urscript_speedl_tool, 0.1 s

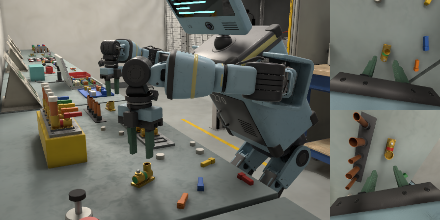R -250 312 1550, 0 100 0, 54 0 84, 45. L -66 320 817, 1 100 0, 81 0 -59, 44. Base. Camera 408, 0 25 97, 100 1 0

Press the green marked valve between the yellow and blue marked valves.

speedl(in_tool([0.123, 0.060, 0.007, 0.00, -0.01, 0.69]), a=5) # right
rq_move(150) # right
speedl(in_tool([0.000, 0.000, 0.000, 0.00, 0.00, 0.00]), a=5) # left
rq_move(152) # left
set_base([0.000, 0.000, 0.00])
